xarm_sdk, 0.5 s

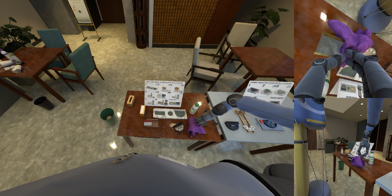R 531 -453 882, 4 17 -98, -42 90 14, 0, tips 0 -3 175, 15 14 178, -15 17 176. Base. Camera 129 -4 1742, 59 5 -80, 8 -100 -1
arm.set_servo_cartesian([530.5, -452.9, 882.2, 171.8, 6.2, -155.7])
arm.set_gripper_position(0)
arm.move_thumb(0.0, -2.9, 175.1)
arm.move_index(15.2, 13.6, 178.0)
arm.move_middle(-15.2, 16.8, 176.2)
base.move(0.0, 0.0, 0.0)

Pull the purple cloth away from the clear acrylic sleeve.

arm.set_servo_cartesian([534.0, -473.7, 844.8, 179.1, 0.3, -155.2])
arm.move_thumb(0.0, 17.2, 163.0)
arm.move_index(15.2, -4.3, 169.5)
arm.move_middle(-15.2, 3.5, 171.0)
